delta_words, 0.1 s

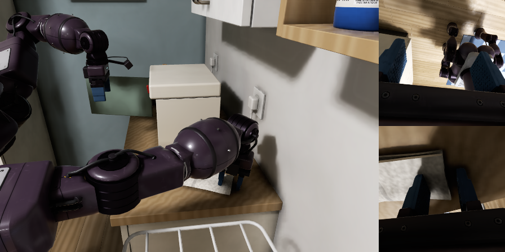R 119 472 606, -10 99 3, 95 11 -29, 40. L -307 290 869, 0 100 0, 13 0 -99, 94. Camera 1292, 0 44 90, 100 0 0

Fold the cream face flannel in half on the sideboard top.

R down 7 tipaway 0 L right 0
